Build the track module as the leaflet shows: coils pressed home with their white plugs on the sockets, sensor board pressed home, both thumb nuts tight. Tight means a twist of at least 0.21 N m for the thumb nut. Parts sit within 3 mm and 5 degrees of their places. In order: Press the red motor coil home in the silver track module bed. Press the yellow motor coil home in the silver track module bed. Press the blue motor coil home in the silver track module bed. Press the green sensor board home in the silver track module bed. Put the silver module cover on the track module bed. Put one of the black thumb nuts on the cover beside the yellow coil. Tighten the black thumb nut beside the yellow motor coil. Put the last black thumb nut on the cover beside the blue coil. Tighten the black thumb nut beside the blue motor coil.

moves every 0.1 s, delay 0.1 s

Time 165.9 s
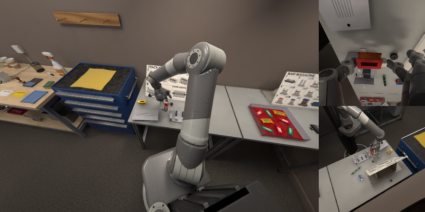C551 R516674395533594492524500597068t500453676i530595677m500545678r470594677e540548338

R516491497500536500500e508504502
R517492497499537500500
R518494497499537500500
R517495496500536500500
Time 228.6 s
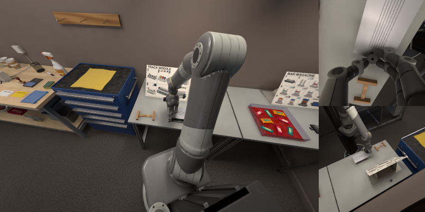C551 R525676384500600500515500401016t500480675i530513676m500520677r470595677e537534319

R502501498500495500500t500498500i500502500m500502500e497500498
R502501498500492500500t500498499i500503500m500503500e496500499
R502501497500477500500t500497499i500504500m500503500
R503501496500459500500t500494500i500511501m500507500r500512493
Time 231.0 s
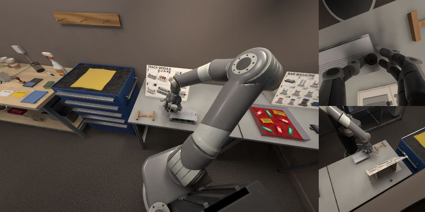C551 R528676386500600500409500541034t500470676i530527678m500528678r470622659e570546321

R496500500500448500500e515512503
R496500499500449500500e513510503
R496500498500450500500e511509503
R496500497500450500500e510509502
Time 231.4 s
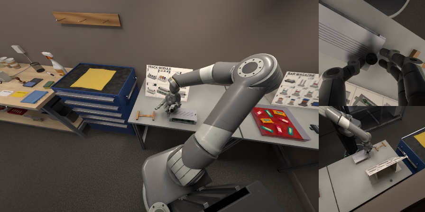C551 R527676386500600500407500464034t500470676i530527678m500528678r470622659e576550322

R497500497500450500500e510509501
R498500497500458500500
R499500498500478500500
hold
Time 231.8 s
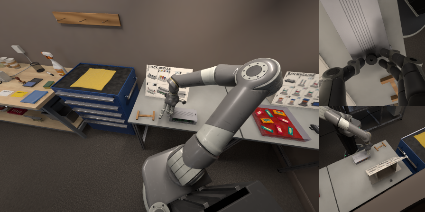C551 R525676385500600500450500414034t500470676i530527678m500528678r470622659e580554322

hold
R500501501500502500500t500502500i500498500m500497500r500503498
R500501501501504500500t500510500i500490500m500489500
R500500501500506500500t500511500i500489500m500488500
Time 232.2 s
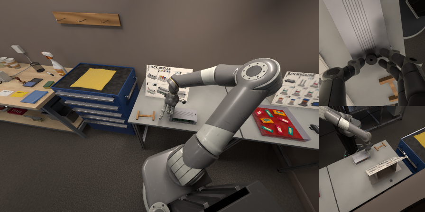C551 R525676385500600500449500414032t500471676i530526678m500526678r470623658e580554322

R500499501500510500500t500508500i500494500m500498499
R501500501500525500500t500503498i500500499m500498498r500499501e496497501
R502500501500542500500t500510495i500495497m500491496r500493506
R503500501500550500500t500518492i500489495m500484494
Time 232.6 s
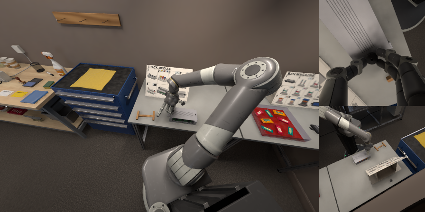C551 R526677386500600500426500432021t500476676i530518677m500521678r470624658e579553322

R504499501500552500500t500518492r500492506e489491498
R505499499499553500500t500520492i500490497m500485495r500492506e490492497
R505499498499553500500m500485495r500492506e488490496
R504499497500553500500r500492505e486489496
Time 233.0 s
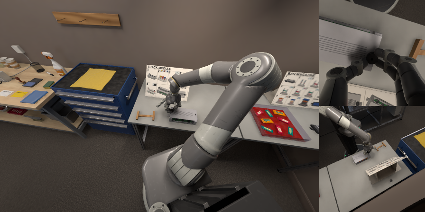C551 R527677387500600500400500505016t500479675i530514676m500518677r470614666e574549322

R503499496500553500500r500492505e486488496
R503499496500553500500r500492505e485489496
R502499495500553500500r500492505e483489496
R500499495500553500500i500490496r500492504e482489496
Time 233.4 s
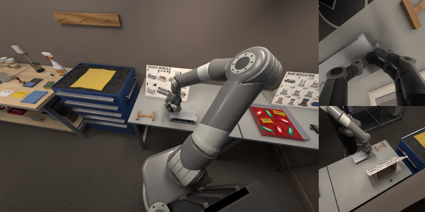C551 R530677386500600500435500576015t500479675i530514676m500518677r470604672e568545320

R499499495500553500500e482490496
R498499495500553500500e482491496
R497499495500553500500r500497501
R497499496500552500500
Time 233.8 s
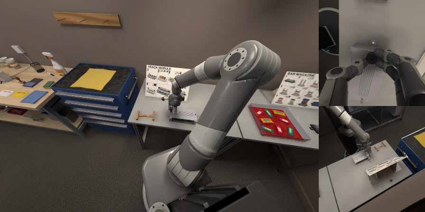C551 R531677384500600500511500599015t500479675i530514676m500518677r470597675e561540319

R496499497500553500500
R495499498500553500500e483494499
R495499499500553500500e485495499
R495499500500553500500e484495499
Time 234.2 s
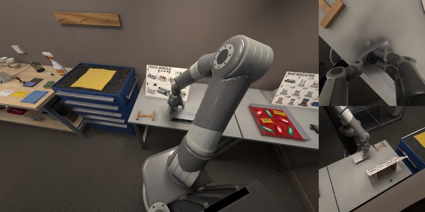C551 R530677382500600500580500561015t500479675i530514676m500518677r470595676e553537318

R494499501501552500500e483495499
R495499502501552500500e484496500
R496499503500553500500e485497501
R496500504500553500500e485498501
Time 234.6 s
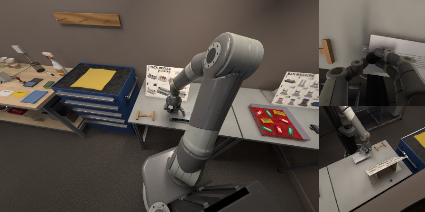C551 R528677381500600500599500485015t500479675i530514676m500518677r470595676e546535317

R497500504501553500500e486498501
R498500505501553500500e487499501
R499500505500553500500e487499501
R500499505500553500500e488499501
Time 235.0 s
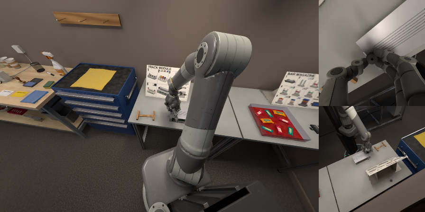C551 R526677382500600500557500418015t500479675i530513676m500518677r470595676e539534318

R501500503501539500500
R502500501501517500500
R503499500500504500500
hold
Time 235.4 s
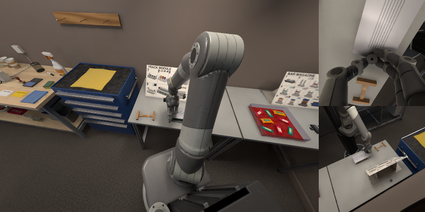C551 R525677383500600500515500401015t500479675i530513676m500518677r470595676e536534318

Rt500517493m500486495
R503500499500499500500t500508497i500495498m500493498
R503500499500497500500t500499500i500501500m500500501
R503500499500495499500t500499500i500502500m500502500e496499498
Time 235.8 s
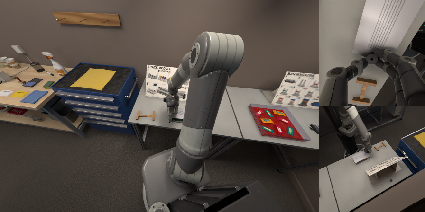C551 R525677383500600500516500401016t500478675i530514676m500518677r470595676e536534319

R503500499501494499500t500498500i500503500m500503500
R503500498500481500500t500497499i500504500m500504499
R504500497500462500500t500494500i500509501m500507500r500510495
R504500497500451500500t500494500i500509501r500519489
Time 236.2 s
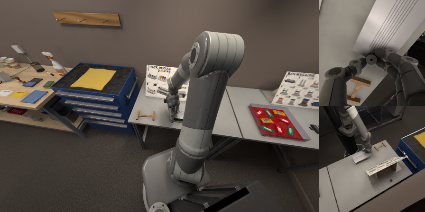C551 R526677383500600500539500408025t500474675i530517676m500522677r470595676e535534318

R503499497500448500500t500494501i500507502r500520488
R503500498500447500500t500499500i500504501r500518488
R504500499500447500500i500503501
R504500500500448500500t500501500r500507494e517502501
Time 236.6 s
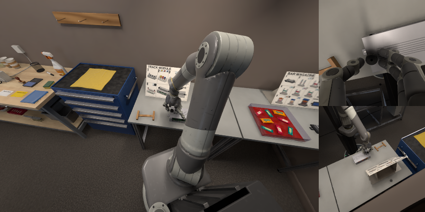C551 R527677382500600500594500465035t500469676i530526678m500527678r470619662e540534317

R504500500500448500500r500503497
R505500501499448500500
R504500501499448500500
R503500503500448501500r500501499e518505501
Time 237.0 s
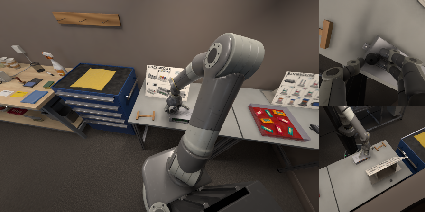C551 R529677382500600500590500543034t500470676i530527678m500527678r470624658e546535317

R503500504500448501500
R503500504500448500500
R501500504500448500500e518508503
R500500505500448500500e520509504
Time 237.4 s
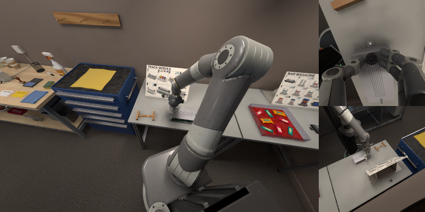C551 R530677384500600500530500595034t500470676i530527678m500527678r470624657e554537318

R500500505500449500500e518509504
R499501504500448500500e517509504
R497501503500448500500e517510504
R497500503500448500500
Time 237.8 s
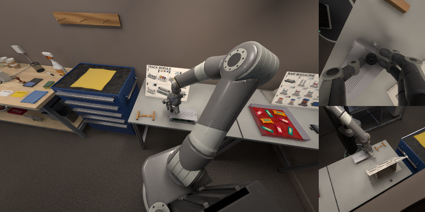C551 R530677386500600500452500588034t500470676i530527678m500527678r470624657e562541320

R497500503500448500500
R496500501500448500500e515510504
R495500500500448500500e516510503
R496500500500448500500e514510503
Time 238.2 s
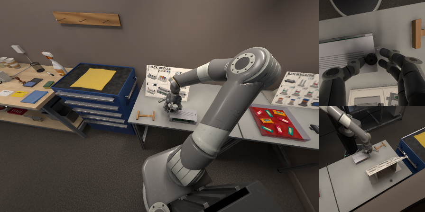C551 R528677386500600500403500526034t500470676i530527678m500527678r470624657e569545321

R496500499500448500500e513510502
R496500498500448500500e513509502
R497500497500449500500e512509501
R497500497500450500500
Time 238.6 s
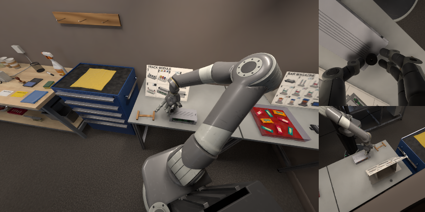C551 R526677386500600500415500448034t500470676i530527678m500527678r470624657e575550322

R497500498500456500500
R498500499500476500500
R499500499500493500500
hold
